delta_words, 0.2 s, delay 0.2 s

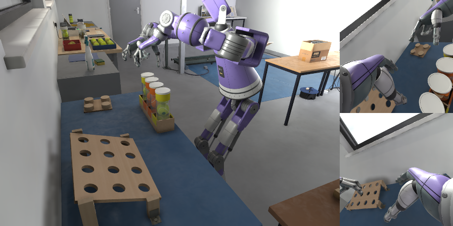R -180 316 1248, 18 58 -79, -98 0 -22, 95, tips 15 -8 124, 24 102 126, 6 102 126, -10 40 66. L -99 306 1079, 0 100 0, 99 0 -13, 78, tips 15 -1 125, 24 -93 125, 6 -93 126, -10 -40 66. Base. Camera 668, 0 46 89, 100 0 0

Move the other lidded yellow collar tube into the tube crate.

done
